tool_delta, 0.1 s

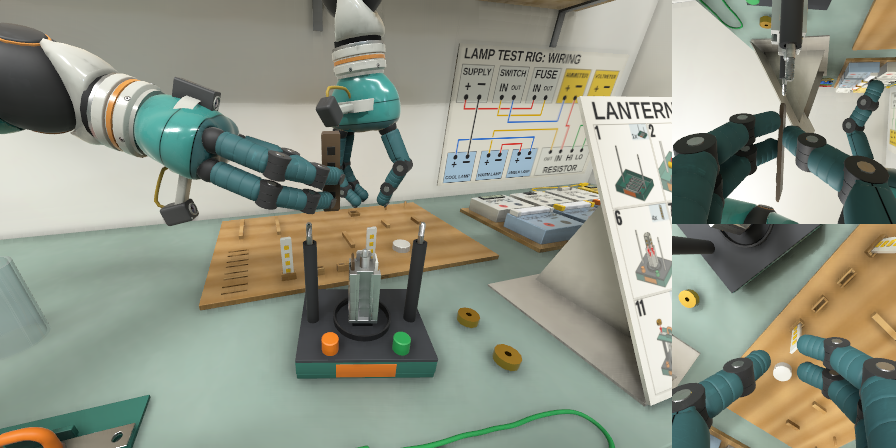R 48 114 360, 13 99 3, -85 10 52, 19, tips 0 -19 145, 12 18 146, -12 17 146. L -13 65 239, 94 34 2, -2 0 100, 0, tips 0 6 145, 12 -10 146, -12 -9 146. Base. Head -16 24. Camera 1077, 0 41 91, 100 0 0

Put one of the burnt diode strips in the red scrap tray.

R488507526501497496501t500500500i500500500m500500500 L485496471500504503500t500489495i500508497m500508496 E500500
